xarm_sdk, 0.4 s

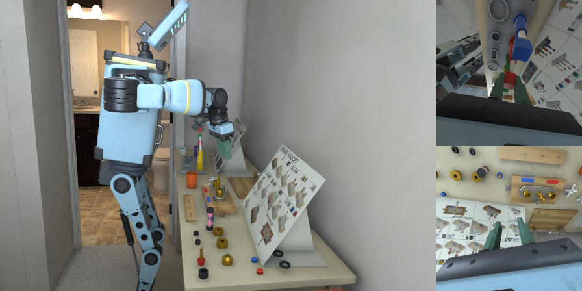R 344 -424 1046, 24 9 -97, -34 94 0, 33. L 287 274 1015, -1 -35 -94, 100 -3 0, 20. Base. Camera 194 -1463 1317, 11 97 -22, 99 -11 4
right.set_servo_cartesian([344.5, -423.7, 1046.0, 179.9, 15.1, -159.9])
right.set_gripper_position(256)
left.set_servo_cartesian([286.8, 273.7, 1014.8, 179.8, 20.4, 88.4])
left.set_gripper_position(156)
base.move(0.0, 0.0, 0.0)

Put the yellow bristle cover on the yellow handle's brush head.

right.set_servo_cartesian([344.5, -423.6, 1045.9, 179.9, 15.2, -159.8])
left.set_servo_cartesian([287.0, 273.8, 1014.6, 179.8, 20.3, 88.4])
left.set_gripper_position(264)
base.move(-0.1, 0.0, 0.0)
